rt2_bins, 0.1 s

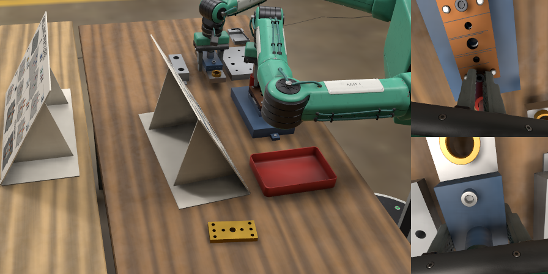R 701 -142 28, 0 0 -100, 92 39 0, 56. L 524 19 90, 1 0 -100, 100 1 1, 11. Camera 508 1461 958, 9 -79 -61, -99 -16 5

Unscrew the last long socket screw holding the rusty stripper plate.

0 128 128 128 128 128 128 149 128 128 128 128 127 148 255
